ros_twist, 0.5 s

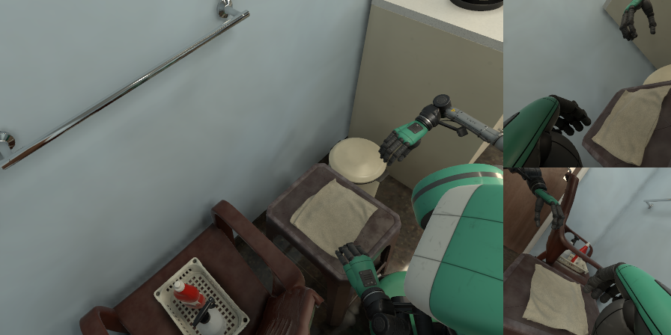R 150 -509 663, 41 29 -87, 71 49 50, 60, tips 15 9 124, 21 84 125, 4 84 125, -13 85 122, -28 87 109. L 331 -162 651, 20 -47 -86, -15 85 -51, 60, tips 15 -9 124, 21 -84 126, 4 -84 125, -12 -84 122, -28 -87 110. Camera 495 170 1611, 12 -57 -81, -99 -4 -12

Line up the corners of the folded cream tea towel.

finished: true
